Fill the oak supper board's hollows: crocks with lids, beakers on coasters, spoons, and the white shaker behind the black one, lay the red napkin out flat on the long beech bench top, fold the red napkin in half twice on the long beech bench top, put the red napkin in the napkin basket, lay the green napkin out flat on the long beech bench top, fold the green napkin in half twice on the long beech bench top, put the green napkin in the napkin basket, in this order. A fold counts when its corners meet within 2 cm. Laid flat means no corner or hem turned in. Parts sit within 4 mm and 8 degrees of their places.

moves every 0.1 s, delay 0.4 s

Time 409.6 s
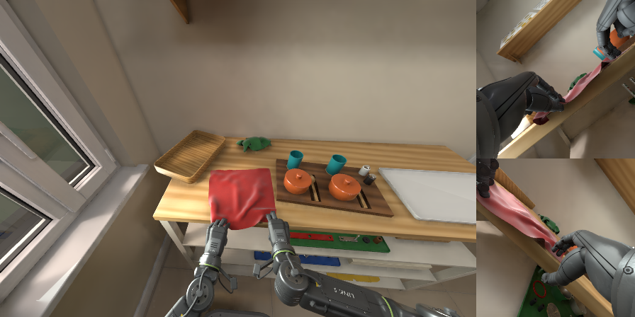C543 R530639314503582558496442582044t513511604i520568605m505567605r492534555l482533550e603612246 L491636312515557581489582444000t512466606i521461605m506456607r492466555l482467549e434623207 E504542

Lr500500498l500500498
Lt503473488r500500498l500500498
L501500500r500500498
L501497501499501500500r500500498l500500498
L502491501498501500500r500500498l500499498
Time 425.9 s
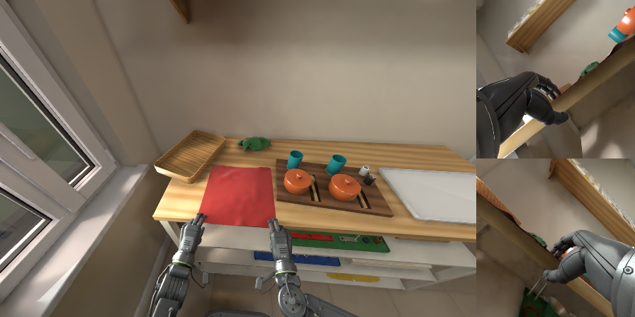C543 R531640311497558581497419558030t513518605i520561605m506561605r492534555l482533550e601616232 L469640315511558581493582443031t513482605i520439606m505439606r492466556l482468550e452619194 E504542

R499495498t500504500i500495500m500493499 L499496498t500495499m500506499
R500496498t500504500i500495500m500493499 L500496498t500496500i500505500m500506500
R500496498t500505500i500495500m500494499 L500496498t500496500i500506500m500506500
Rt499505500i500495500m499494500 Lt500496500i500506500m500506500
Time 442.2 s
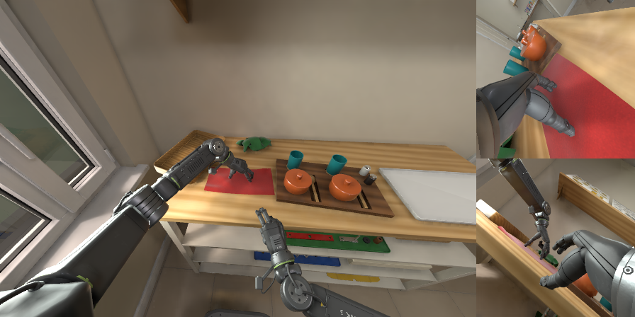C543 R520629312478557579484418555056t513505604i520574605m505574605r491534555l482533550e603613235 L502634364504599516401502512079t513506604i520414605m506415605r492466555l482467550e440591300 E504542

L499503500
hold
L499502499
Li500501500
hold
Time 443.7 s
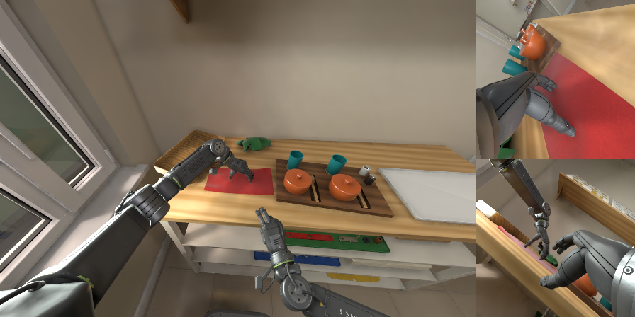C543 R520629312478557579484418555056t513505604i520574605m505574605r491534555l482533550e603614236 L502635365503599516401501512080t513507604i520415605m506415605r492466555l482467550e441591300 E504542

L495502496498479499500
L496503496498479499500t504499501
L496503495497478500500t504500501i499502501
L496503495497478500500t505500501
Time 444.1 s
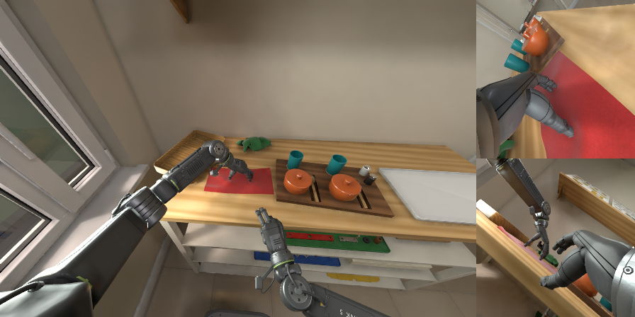C543 R520629312478557579484418555056t513505604i520574605m505574605r491534555l482533550e603613236 L502635364501599514400501499080t510507604i520414605m506415605r492466555l482467550e437593298 E504542

L497503494497478499500
L497503494498478499500t505500500
L498503493498478499500
L499503493498478499500t505499500
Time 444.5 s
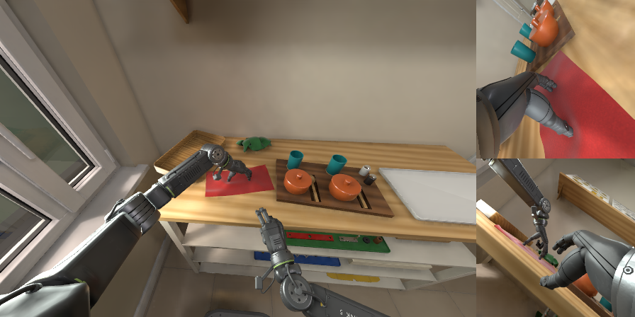C543 R520629312478557579484418555056t513505604i520574605m505574605r491534555l482533550e603613236 L501635363498599512403501477080t510507604i520414605m506415605r492466555l482467550e434595296 E504542

L500503492498478499500
L500503492498478499500i500502500m499500500
L501503492498478499500
L501503491498478499500m499501500
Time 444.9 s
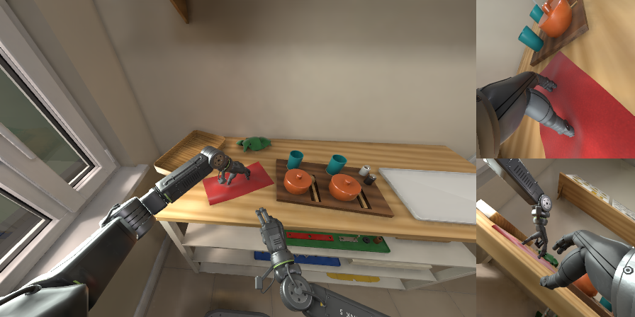C543 R520629312478557579484418555056t513505604i520574605m505574605r491534555l482533550e603613236 L500635362497600509411501455080t512507604i520414605m506414605r492466555l482467550e431598293 E504542

L502503491498478499500
L502503491498478499500m500501500
L502503491498478499500
L502503490499478498500
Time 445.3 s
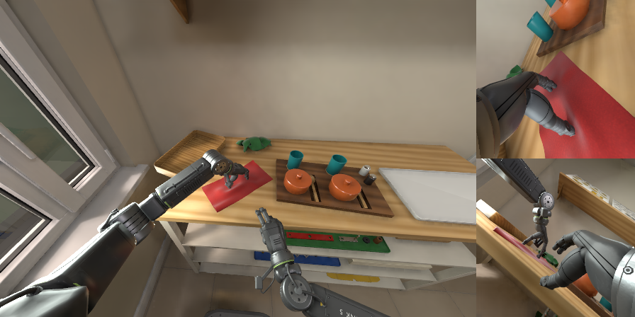C543 R520629312478557579484418555056t513505604i520574605m505574605r491534555l482533550e603613236 L500635360496600506423501436079t513506604i520415605m505414605r492466555l482467550e431601291 E504542

L502503490499478498500
L502503490499478498500
L502503490499478498500
L502502490499478498500t502499500m500502501
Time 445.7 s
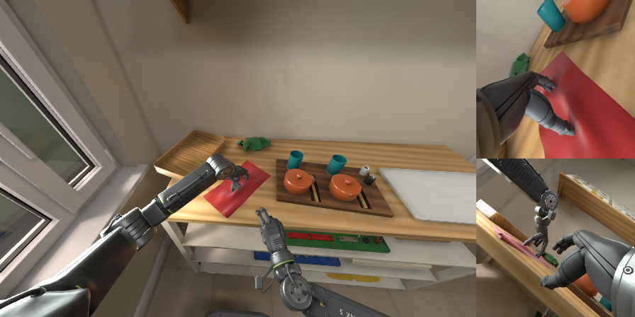C543 R520629312478557579484418555056t513505604i520574605m505574605r491534555l482533550e603613236 L501635357496600503440501420079t513506604i520415605m505414605r492466555l482467550e433604289 E504542

L502502490499478498500t502498500
L502503491499479499500t502497501
L502503492499481499500i500499500
L502503493499485499500
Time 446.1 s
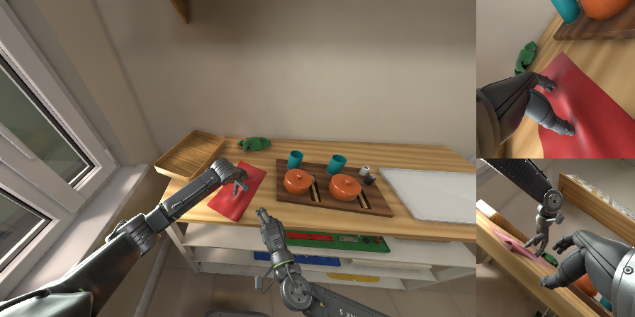C543 R520629312478557579484418555056t513505604i520574605m505574605r491534555l482533550e603614236 L502635355498600502460501408079t513506604i520415605m505414605r492466555l482467550e436607287 E504542

L501503494499489499500m499504500
hold
hold
L499503498
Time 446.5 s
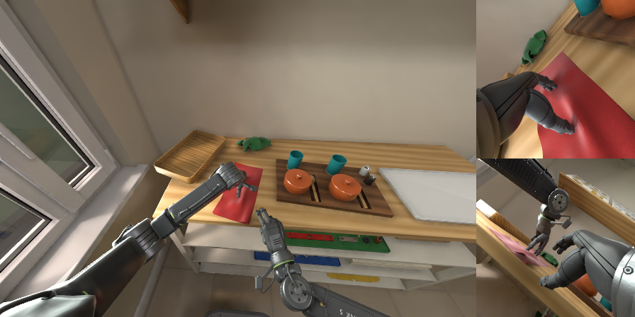C543 R520629312478557579484418555056t513505604i520574605m505574605r491534555l482533550e603613236 L503635352500600501481501402077t513504605i520415605m506413605r492466555l482467550e439608286 E504542

Lm500502501
hold
hold
Le492486510
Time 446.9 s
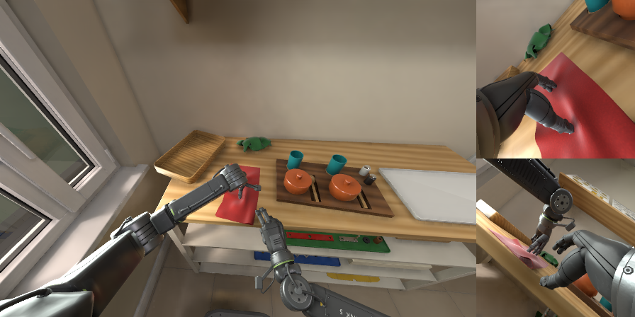C543 R520629312478557579484418555056t513505604i520574605m505574605r491534555l482533550e603614236 L504635351500600500488501401076t513503605i520415605m505415605r492466555l482467550e437605289 E504542

Lt502499500
L499498499500500500500e490482513
R498500500 L499490498501500500500i500501500m500503501e489480513
R497500500 L496481494504501500500e482478512
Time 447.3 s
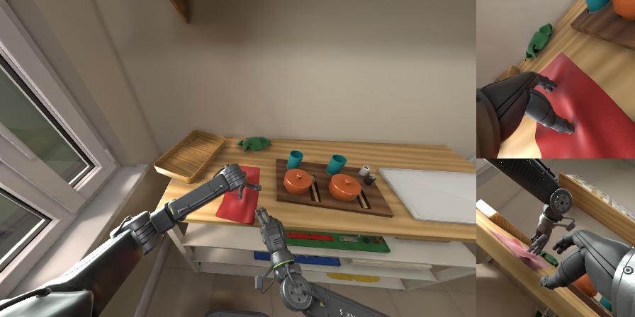C543 R520629312478557579484418555056t513505604i520574605m505574605r491534555l482533550e603614236 L504635351500600501488501401076t513503605i520415605m505415605r492466555l482467550e436604289 E504542

R495499500 L492473489508503499500t499501501m500501500e475478508
R494500499500501500500 L485473481513504497500t498503500m500498499e464479502
R493500499 L480476474516506496500e456483494
R492501500 L476480469518506495500e453489485
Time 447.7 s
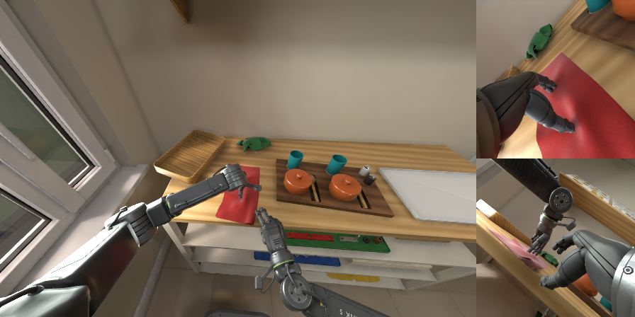C543 R520629312478557579485418555056t513505604i520574605m505574605r491534555l482533550e603614236 L503633351500600502487502401074t515503605i520416605m505418606r492466555l482467550e432598293 E504542

R492502500 L474482466519506495500e453495478
R492502501 L474484465520506495500e455500472
R493503500 L475485465520507495500e458505466
R493502500 L476488465520507495500
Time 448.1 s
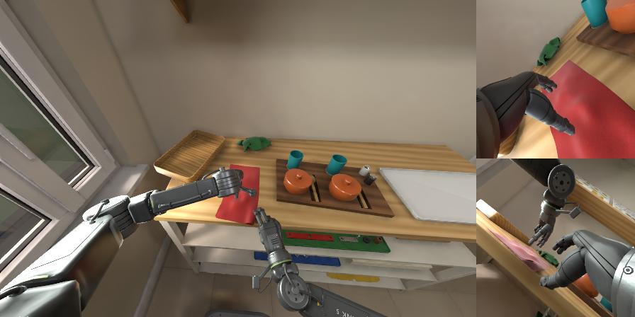C543 R518629312479558579485418556056t513505604i520574605m505574605r491534555l482533550e601615236 L499625345503598518483518403077t513506605i520416605m505416605r492466555l482467550e420592292 E504542

R493503500 L476490465521507495500
R494503500 L479495465521506495500
R494504500 L481502466521505494500
R494504500 L484509467521505493500
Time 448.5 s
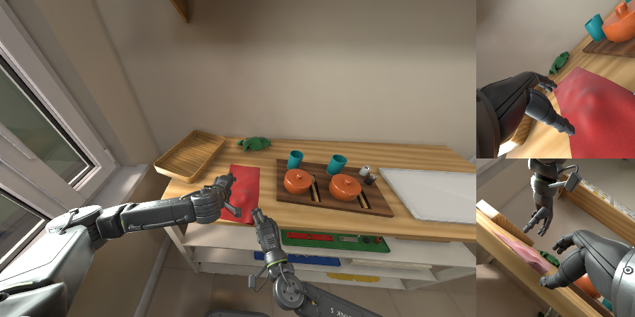C543 R516630313479557579485418556056t513505604i520574605m505574605r491534555l482533550e599617237 L491620335510592538478540411077t513506605i520416605m505416605r492466555l482467550e407593282 E504542

R495505500 L487514467521505493500
R496506499 L489518469521505493500e484508464
R497507499 L491522471520504493500e490509469
R499507499 L494531479517504494500
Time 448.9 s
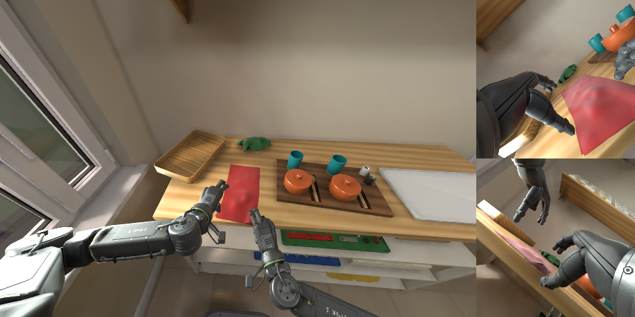C543 R514631313479557579485418555056t513505604i520574605m505574605r491534555l482533550e597618237 L485619326518580557476560423078t513506605i520416605m505416605r492466555l482467550e397595269 E504542

R500506500 L497541488513503495500
R500506500 L500543495509502497500
R500505499 L502537499505501498500
R500503499 L502525500
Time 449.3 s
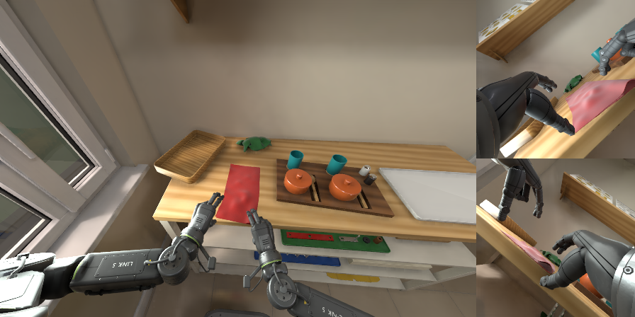C543 R513633313479558579485418556056t513505604i520574605m505574605r491534555l482533550e596619237 L483625318526565572478576439078t513506605i520416605m505416605r492466555l482467550e393598259 E504542

hold
L500506499501500500500
hold
hold
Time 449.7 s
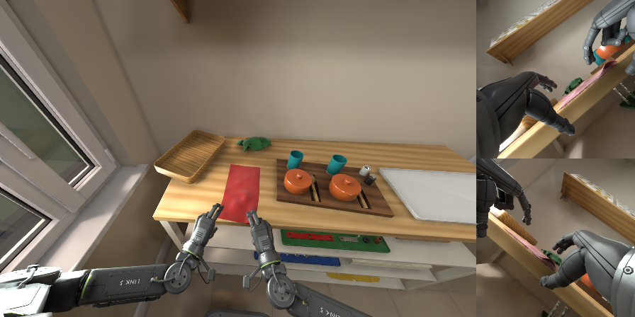C543 R513635313479558579485418556056t513505604i520574605m505574605r491534555l482533550e595619237 L483637317529558576479581446077t513506605i520416605m505416605r492466555l482467550e396603256 E504542

hold
R501507499 L502506500
R501514499e499500502 L504511500
R500519498 L505515499
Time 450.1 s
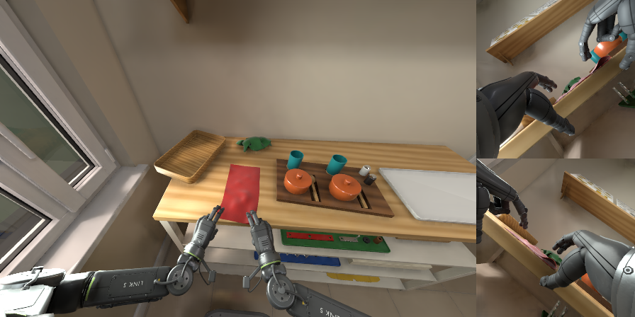C543 R513635313479558579485418556056t513505604i520574605m505574605r491534555l482533550e595619237 L483638317529558577479582446077t513506605i520416605m505416605r492466555l482467550e397603256 E504542

R500518498 L504515499
R500513498 L503512499
R500508499t500502500i500498500m500498500 L502508499t500498500i500503500m500503500
R501503499t500506500i500497500m500497500 L502504498i500502500m500502500
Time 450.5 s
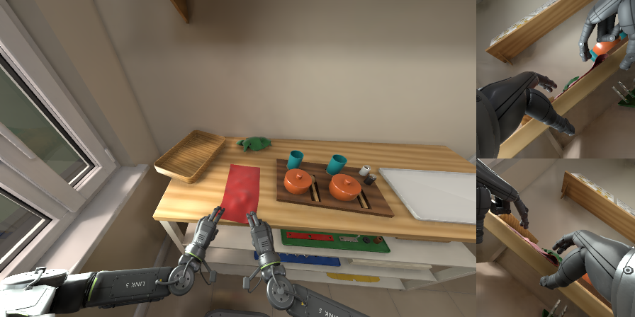C543 R513639313479557579485418555056t513505604i520574605m505574605r491534555l482533550e595619237 L484641317529557577479582446077t513506605i520416605m505416605r492466555l482467550e398605256 E504542

R502500499t500503500i500498500m500498500 L503501499t500492502i500504501m500505501r500500499l501500498
R502498499t500503500i500498500m500498500 L504499498t500484501i500508501m500508500r500500498
R503497499t500509499i499494500m500495499r500500499l500500499 L504497498t500484501m500508500r500500498l501500498
R503496498t500504500i500495500m500495500r501500500l500500501 L505496497t500484500i500509501m500508500r500500498l500500498
